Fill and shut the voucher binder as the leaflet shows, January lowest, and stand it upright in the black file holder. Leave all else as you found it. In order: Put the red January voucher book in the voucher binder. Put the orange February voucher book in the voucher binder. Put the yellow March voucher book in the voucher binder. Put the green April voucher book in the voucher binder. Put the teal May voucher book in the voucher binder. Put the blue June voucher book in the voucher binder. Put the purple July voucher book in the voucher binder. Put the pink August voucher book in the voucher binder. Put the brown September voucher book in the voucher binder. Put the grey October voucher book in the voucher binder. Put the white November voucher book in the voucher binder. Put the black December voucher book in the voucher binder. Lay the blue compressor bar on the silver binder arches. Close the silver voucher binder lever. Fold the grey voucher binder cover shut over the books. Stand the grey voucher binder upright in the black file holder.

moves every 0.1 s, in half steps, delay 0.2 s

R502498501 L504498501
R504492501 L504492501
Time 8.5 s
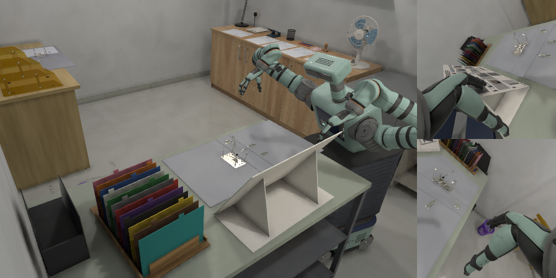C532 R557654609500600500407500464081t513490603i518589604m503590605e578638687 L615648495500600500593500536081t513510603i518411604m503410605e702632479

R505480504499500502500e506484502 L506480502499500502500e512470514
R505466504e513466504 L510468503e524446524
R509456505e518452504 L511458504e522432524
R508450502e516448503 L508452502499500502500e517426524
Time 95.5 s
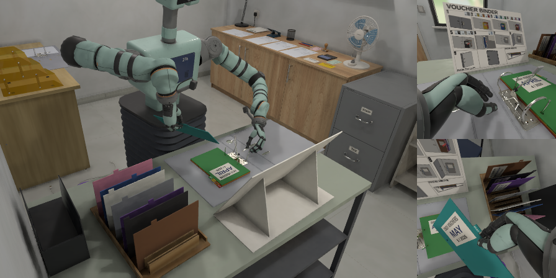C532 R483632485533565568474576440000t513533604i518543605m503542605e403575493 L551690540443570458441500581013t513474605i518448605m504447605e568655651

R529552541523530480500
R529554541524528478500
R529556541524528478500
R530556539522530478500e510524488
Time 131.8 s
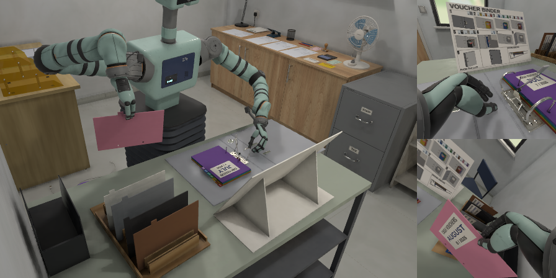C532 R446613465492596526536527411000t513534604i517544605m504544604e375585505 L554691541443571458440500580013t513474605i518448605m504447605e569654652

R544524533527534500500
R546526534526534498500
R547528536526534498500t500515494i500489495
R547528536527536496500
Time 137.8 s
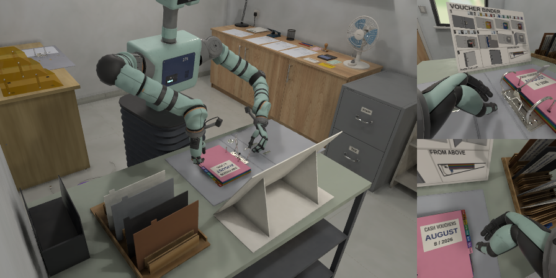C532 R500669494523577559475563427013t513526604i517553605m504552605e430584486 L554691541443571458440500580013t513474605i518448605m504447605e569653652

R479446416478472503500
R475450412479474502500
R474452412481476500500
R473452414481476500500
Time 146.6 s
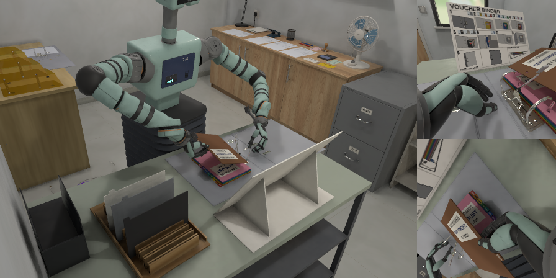C532 R504670508579521558483598487000t513534604i517545605m502543604e413594484 L554691541443571458440500580013t513474605i518448605m504447605e569654652

hold
hold
R497498501
hold
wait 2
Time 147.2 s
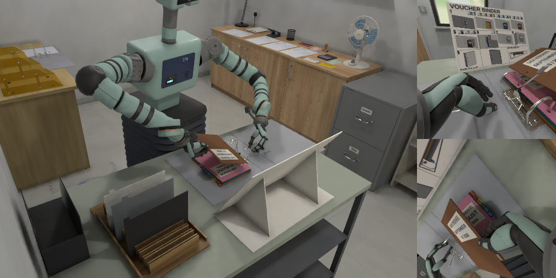C532 R504670507579521558483598487000t513534604i517545605m502543604e413594484 L554691541443571458440500580013t513474605i518448605m504447605e569654652

R499500504502502492500t499516493m502493496
R499504504502502488500
R505510506501502490500
R512516510
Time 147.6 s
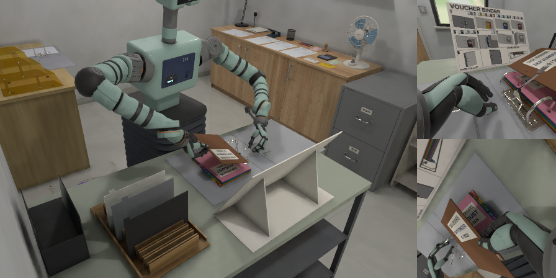C532 R504671508580518558486598488000t513534604i517545605m503543604e412595484 L554691541443571458440500580013t513474605i518448605m504447605e569654652

R508516509m499494497
R503512505
R499506502
R501502498
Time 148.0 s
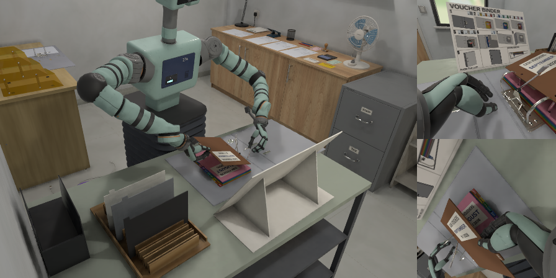C532 R505674509581515557489599489000t512534604i517544604m504543604e413599483 L554691541443571458440500580013t513474605i518448605m504447605e569654652

R499504502
R496508505m501493496
R497506501
R501502498
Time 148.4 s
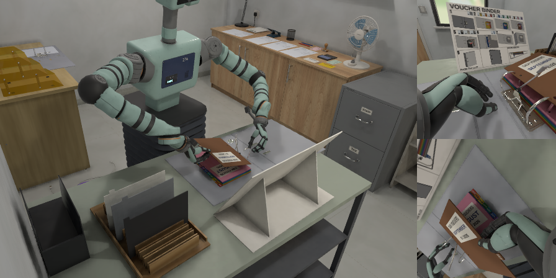C532 R505676509581515557489599489000t512534604i517544604m503543604e414600483 L554691541443571458440500580013t513474605i518448605m504447605e569654652

R499502502
R496504505
R499508504497500503500
R501510503494500506500
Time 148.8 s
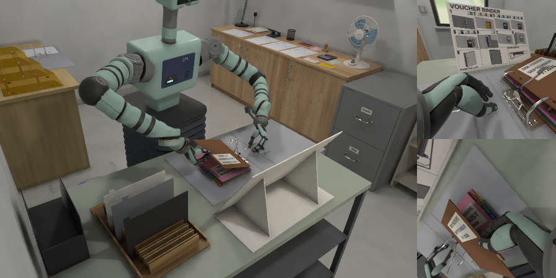C532 R505678509581515557489599489000t512534604i517544604m502543604e414602482 L554691541443571458440500580013t513474605i518448605m504447605e569654652

R501506503496500505500
hold
hold
hold
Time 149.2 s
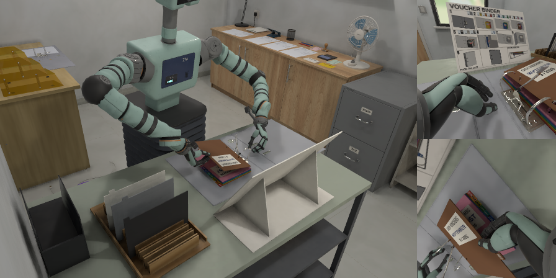C532 R505680508580519557486598487000t512534604i517544604m502543604e417600482 L554691541443571458440500580013t513474605i518448605m504447605e569654652

R503504505492500512500t500508497i500495498m501497499
R503512505484498522500t499500500i500499500m500499500
R501514503481496527500t500499500i500501500m500501500
R500514500480492529500t500499500i500502500m500501499e582450518
R501510498483482526500t500498500i500503500m500502499e559476513
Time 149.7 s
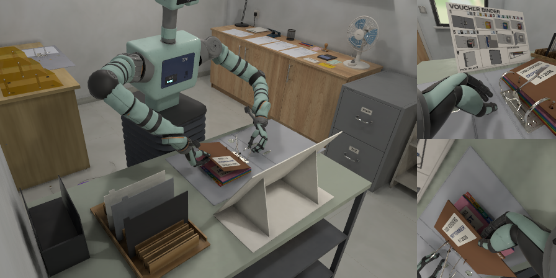C532 R505682509578528556479596481000t512533604i517545605m503544605e425594483 L554691541443571458440500580013t513474605i518448605m504447605e569654652

R499508496487474521500t500498500i500503500m500502500e534500505
R490504491492474512500t500494500i500506500m500507500e501522496
R481498486496478505500t501495500m500507501e476526490
R479486481495480503500m501505501e477510495
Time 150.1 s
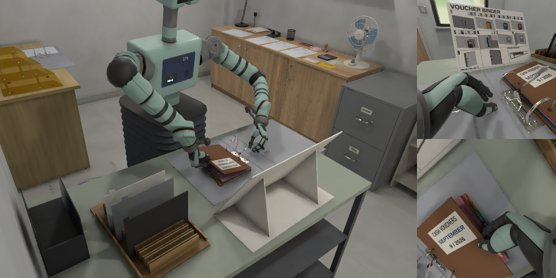C532 R505686508563549560465587466003t512531604i517547605m502546604e437588485 L554691541443571458440500580013t513474605i518448605m504447605e569653652

R481476481490478505500i501501501e482498496
R486460483481474508500e488480505
R491448482475474513500e503462511
R495444482472474514500
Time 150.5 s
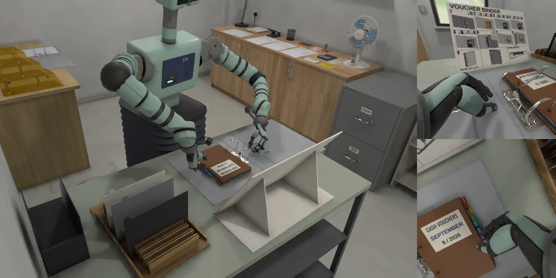C532 R501684504550555567468584456014t513526604i517552605m503553605e432590484 L554691541443571458440500580013t513474605i518448605m504447605e569654652

R495442482472472514500e508458515
R491442482472472514500e503472511
R486440477470470514500
R477440461472470510500
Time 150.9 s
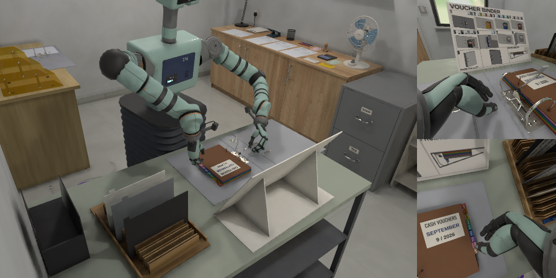C532 R499673500530572563472570434014t513526604i518552606m503553605e432580487 L554691541443571458440500580013t513474605i518448605m504447605e569653652

R466440447474470509500
R459442439477472505500
R454446433479472502500e438500503
R451448430479472502500e432510502
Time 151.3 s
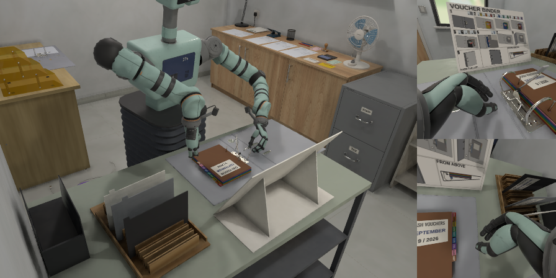C532 R492659489509587549487550414014t513526604i518552606m503553605e423573490 L554691541443571458440500580013t513474605i518448605m504447605e569653652

R452448428479472502500e436514503
R450450427479472502500e441512506
R449456429479470502500
R449470429478466497500
